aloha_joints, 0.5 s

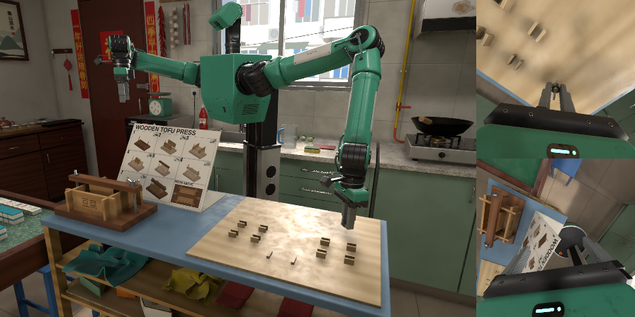R joints 104 27 -88 102 -76 95 -84, 536 -58 371, 0 -1 -100, -34 -94 1, 110. L joints 50 118 -110 99 -72 33 -55, 99 744 41, 0 1 -100, -38 -92 0, 17. Torso joints 751. Base. Camera 825 1280 476, -51 -82 -27, -85 53 0
[0.867, 2.064, -1.923, 1.732, -1.262, 0.577, -0.954, 0.15, 1.822, 0.467, -1.543, 1.777, -1.327, 1.665, -1.465, 1.00, 0.751, 0.000, 0.000, 0.000]

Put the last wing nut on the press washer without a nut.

[0.733, 2.048, -1.653, 1.969, -1.520, 0.661, -0.510, 0.00, 1.823, 0.466, -1.542, 1.777, -1.326, 1.666, -1.465, 1.00, 0.750, 0.000, 0.000, 0.000]
